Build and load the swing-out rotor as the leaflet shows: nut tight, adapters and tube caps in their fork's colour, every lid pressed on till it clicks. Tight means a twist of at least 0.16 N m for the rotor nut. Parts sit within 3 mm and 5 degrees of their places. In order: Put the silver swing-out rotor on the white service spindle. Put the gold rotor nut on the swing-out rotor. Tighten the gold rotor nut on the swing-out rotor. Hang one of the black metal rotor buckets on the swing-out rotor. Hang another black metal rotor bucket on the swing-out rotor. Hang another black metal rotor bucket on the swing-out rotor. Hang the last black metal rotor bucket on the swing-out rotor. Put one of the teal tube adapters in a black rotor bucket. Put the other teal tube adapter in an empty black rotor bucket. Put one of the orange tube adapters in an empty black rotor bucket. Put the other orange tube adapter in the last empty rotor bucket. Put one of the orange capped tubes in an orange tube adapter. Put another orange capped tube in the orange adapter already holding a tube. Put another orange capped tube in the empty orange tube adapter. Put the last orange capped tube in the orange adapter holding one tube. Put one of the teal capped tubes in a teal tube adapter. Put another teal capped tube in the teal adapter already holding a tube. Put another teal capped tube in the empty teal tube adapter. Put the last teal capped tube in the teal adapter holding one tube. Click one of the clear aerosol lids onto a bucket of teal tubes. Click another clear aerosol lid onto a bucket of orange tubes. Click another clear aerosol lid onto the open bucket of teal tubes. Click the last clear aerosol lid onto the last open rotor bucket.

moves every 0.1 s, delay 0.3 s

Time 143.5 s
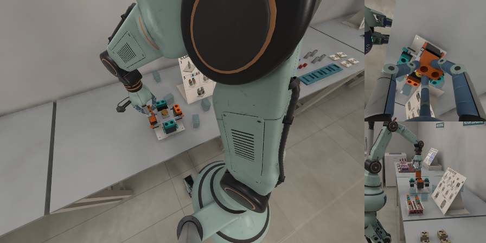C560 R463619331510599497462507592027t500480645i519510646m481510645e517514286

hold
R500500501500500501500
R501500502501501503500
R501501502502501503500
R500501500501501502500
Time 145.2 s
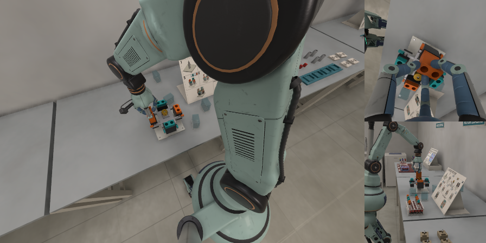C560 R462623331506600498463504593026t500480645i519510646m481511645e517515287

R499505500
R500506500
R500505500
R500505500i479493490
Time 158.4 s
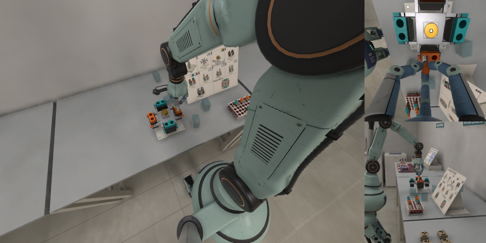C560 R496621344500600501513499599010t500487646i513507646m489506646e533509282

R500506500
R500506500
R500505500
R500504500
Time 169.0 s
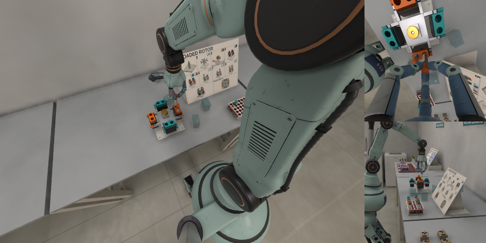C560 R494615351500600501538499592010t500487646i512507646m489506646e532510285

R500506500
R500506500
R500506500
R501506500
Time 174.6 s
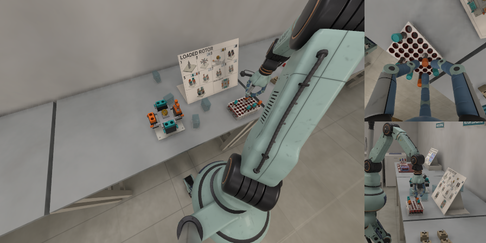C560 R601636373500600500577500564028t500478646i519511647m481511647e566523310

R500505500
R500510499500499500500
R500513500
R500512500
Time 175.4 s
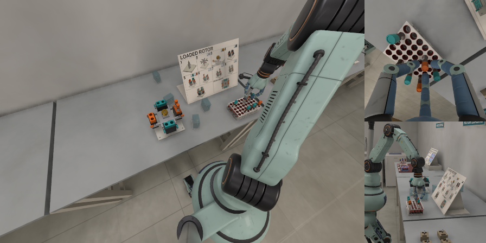C560 R601641373500600500576500565028t500478646i519511647m481511647e567526313

hold
Rt500510500i495497500m509495500
hold
Rt500505500i495497500m505497500
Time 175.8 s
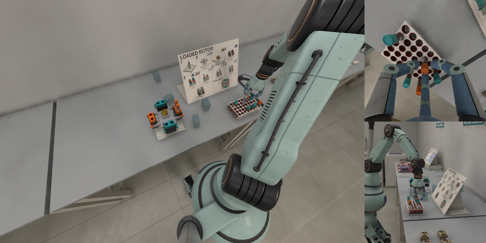C560 R601643373500600500576500565028t500478646i519511647m481511647e567526313

Rt500503500i495497500m503498500
Rt500504498i494497497m506496497
Rt500510495i489494493m513493492
Rt500512493i486492490m516491489
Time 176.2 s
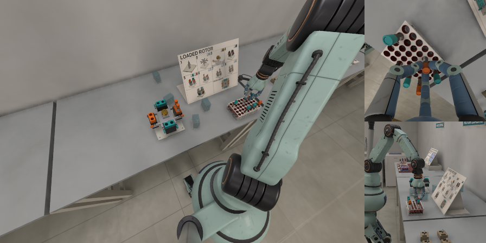C560 R601643373500600500576500565014t500486647i514508647m487508647e567526313

Rt500511494i487492492m515492491
R500493500t500507496i491495495m511494494
R500482500m511493494
R499468499i490495495
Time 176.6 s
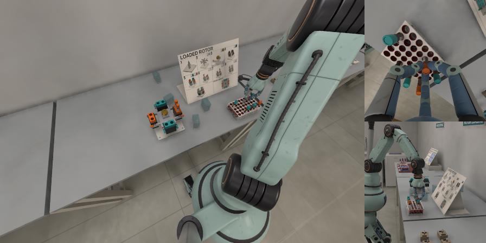C560 R601643373500600500576500565010t500488646i513507646m489507646e567526313

R497454499
R487451495500499500500t500509496m512493493
R472454489499497499500t500510495i488494493m513492492
R458460485498495498500t500511495i486493493m515491491
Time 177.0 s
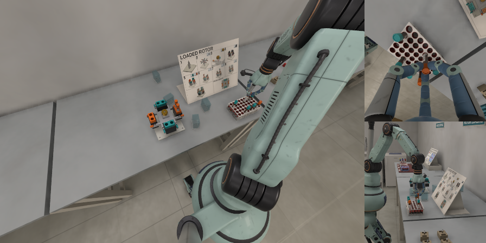C560 R601629372500600500576500565011t500487646i513507646m488507646e564521307

R448471482497494498500t500512494i486492492m516491490
R444481479497493499500
R443487479497493499500
R441489478496493499500
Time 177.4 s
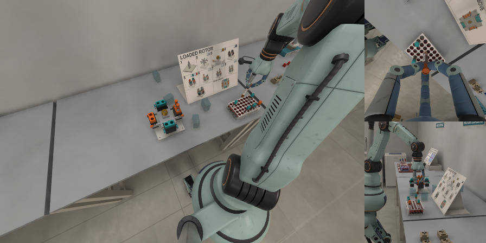C560 R584612367503600499572499570010t500488646i513507646m488507646e553512294

R440490478497492499500
R440492478497492500500
R442493478497492501500
R442493478497491501500
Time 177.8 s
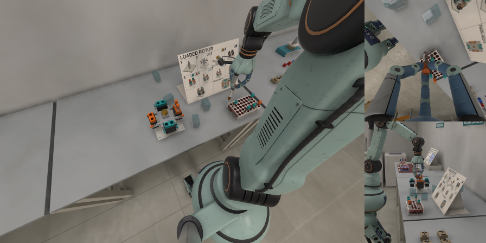C560 R559606357506600496563500577010t500488646i513507646m488507646e545508281

R442493477497491502500
R440494477498491504500
R441494477498490505500
R441495477499489505500
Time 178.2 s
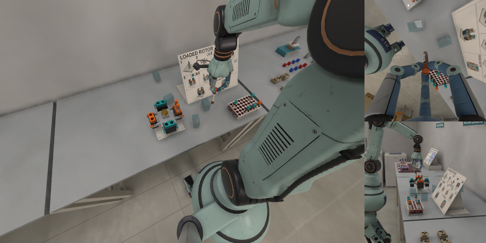C560 R536603349507600493554502584010t500488646i513507646m488507646e542506275

R440497479499489504500
R439499481500490504500
R438500484501490504500
R437503485502489503500i486493492m515490490
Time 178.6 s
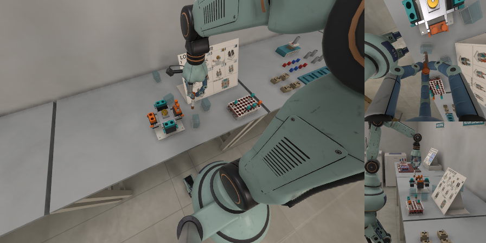C560 R507601339503600493539505592010t500488646i513507646m488507646e541505271

R437505488503489502500
R442509491503490502500
R448514493503491502500
R462517495502493501500
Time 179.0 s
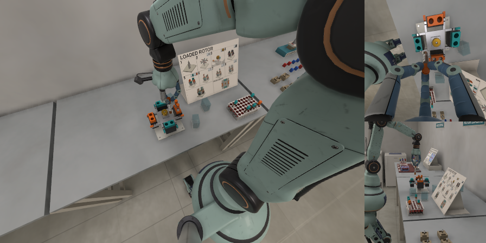C560 R484601333501600496526504597010t500488646i513507646m488507646e537506273

R478518497501496501500
R489514499t499509495i489494494m513491492
R496507499500499501500t499508496i490495495m512492493
Ri491496496m511493494
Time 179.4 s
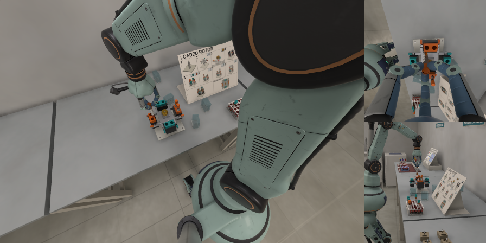C560 R464608331501600500514500599010t500488646i512507646m488506646e526510280

hold
Rt499508496
hold
hold
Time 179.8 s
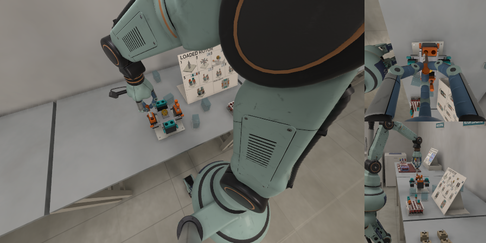C560 R463610330500600500513500599011t500488646i513507646m488507646e525510281

hold
R500501501
R500501502
R500501502
R501501501
R501503500
R500505500
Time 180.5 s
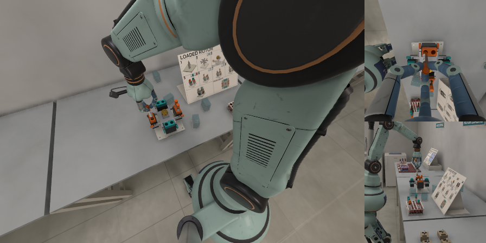C560 R463610331500600500513500599011t500488646i513507646m488507646e525510281

R500505500
R500505500
R500506499
R500506499
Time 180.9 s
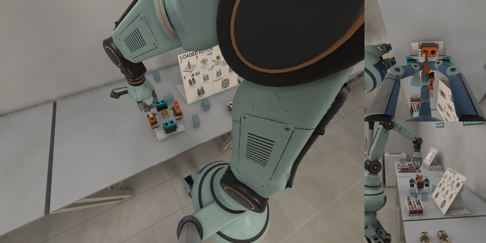C560 R463611331500600500513500599011t500488646i513507646m488507646e524511282

R500506500
R500506500
R500505500501500500500
R500505500
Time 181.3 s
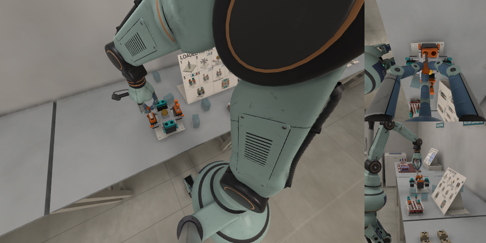C560 R463614331500600500513500599011t500488646i513507646m488507646e523511282

R500506500
R500506500t499508497i492495496m512492493
R500505500
R500505500
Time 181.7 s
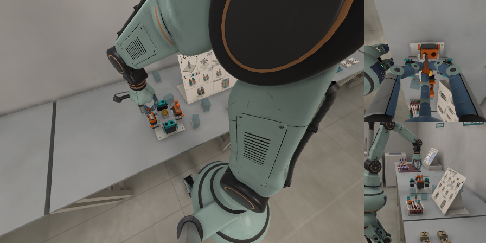C560 R463616331500600501513499599011t500488646i513507646m488507646e522512283

R500506500
R500506500
R500505500
R500505500t499508496
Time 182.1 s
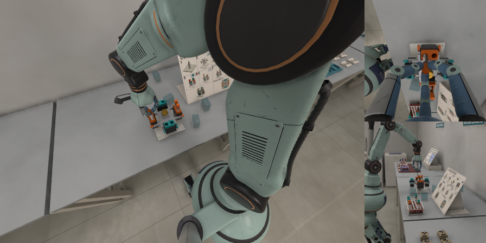C560 R463619331500600501513499599011t500488646i513507646m488506646e522512284

R500506500
R500506500
R500506500
R500506499
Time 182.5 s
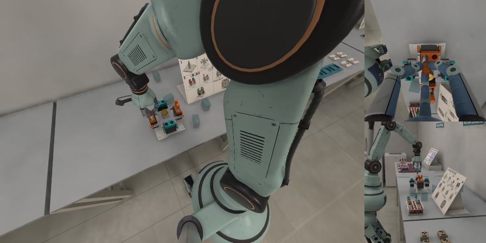C560 R463621331500600501513499599011t500488646i513507646m488506646e521513284

R500505499
R500505500
R500506500
R500504500t499509495m513492492
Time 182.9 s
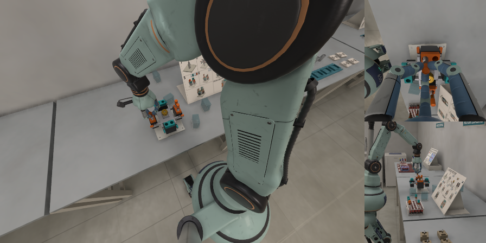C560 R463624331500600501513499599011t500488646i513507646m488506646e520513285

R500500500t499510494i489494494m514491491
Rt499510495i488493494m515490491
Rt499510495
Rt499510495
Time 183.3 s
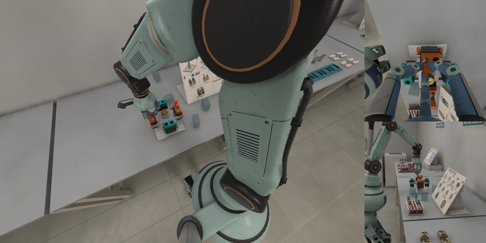C560 R463625331500600501513499599011t500488646i513507646m488507646e519513285

Rt499511495
Rt499511495i489494494
Rt499508496i491495495m511493493
R500499500t500503499i497498499m504497498
Rt500499500i501500500m499500500
R500498500t500497500i503502500m498501500
R500497500t500495500i504502500m496502500
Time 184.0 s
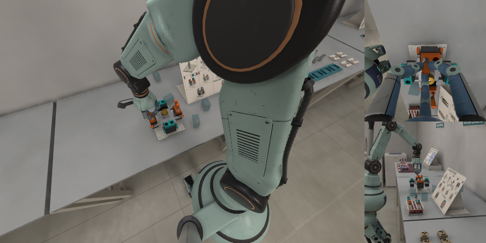C560 R463625331500600501513499599011t500488646i513507646m488507646e520513285

R500496500t500492500i506504500m494504500
R500493500i504503500
R501485501i502502500m497502500
R506478501
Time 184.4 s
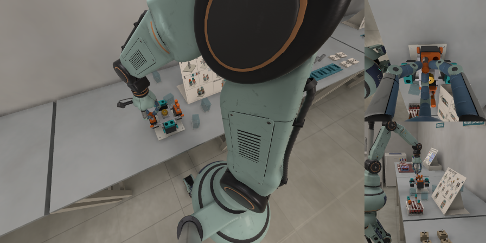C560 R463624331500600501513499599021t500482646i517509646m484509646e520513285

R523478505
R541483509500501500500
R553491511500502500500
R558497512
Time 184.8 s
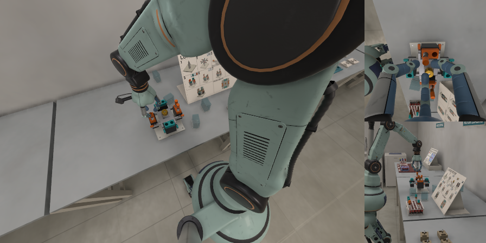C560 R468615332500600501513499599028t500478646i519511646m481511646e526510282

R561501514500501499500
R560503513500502499500
R562504513
R561505513500501499500
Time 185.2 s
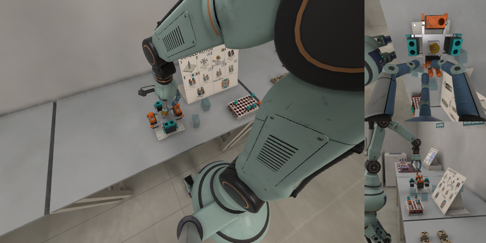C560 R489613336499600501515499599028t500478646i519511646m481511646e535507276

R560506514500502499500
R559505514501502498500
R561506514501503498500
R561506513500504499500
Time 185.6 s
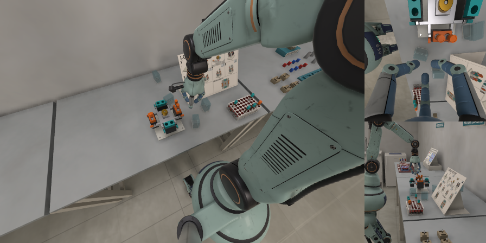C560 R519615342499600500518500598028t500478646i519511646m481511646e541506272

R561506514500505499500
R561506514500507498500
R561507514499506498500
R560507514500504499500
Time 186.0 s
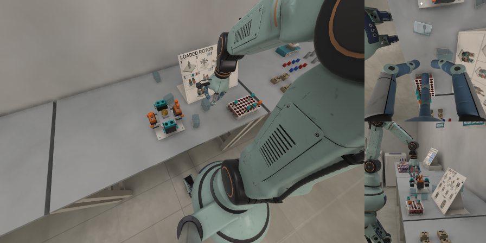C560 R542617347499600501522500597028t500478646i519511646m481511646e542506273

R561507514
R560507514500502498500
R560508514
R560509514500502499500
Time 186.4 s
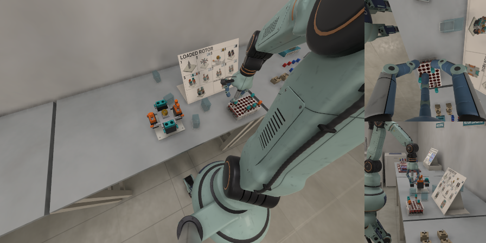C560 R572620353499600500530500596028t500478646i519511646m481511646e549509285

R561512514
R558515514500501499500
R551519512500501499500
R541523510
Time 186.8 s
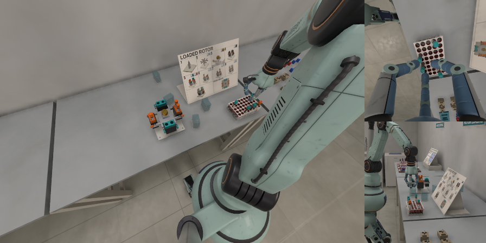C560 R599624359499600500532500595028t500478646i519511646m481511646e560514297

R525522506501501498500
R513519503
R504510501
R501504501500500500500
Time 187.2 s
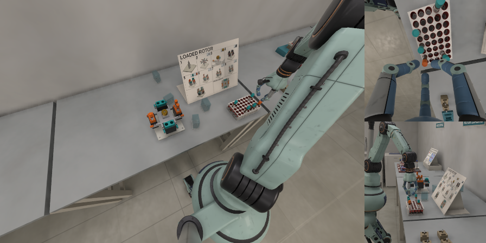C560 R616633362500600500534500594028t500478646i519511646m481511647e571522305

hold
hold
hold
R501506499
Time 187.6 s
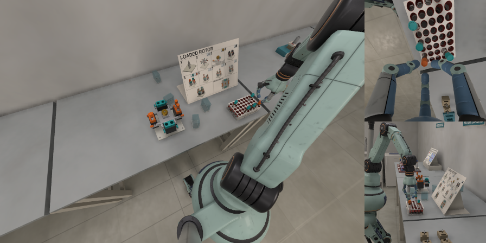C560 R617635363500600500534500594028t500478646i519511646m481511646e573523307

R501512499
R501514499
R500513500
R500510500
R500507500
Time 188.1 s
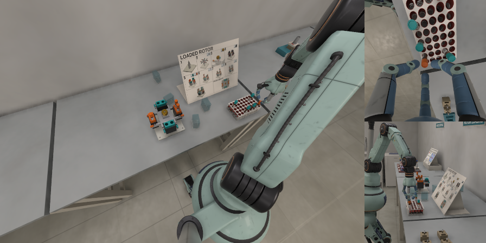C560 R618639363500600500534500594028t500478646i519511646m481511646e574524308

hold
R500501500
hold
hold
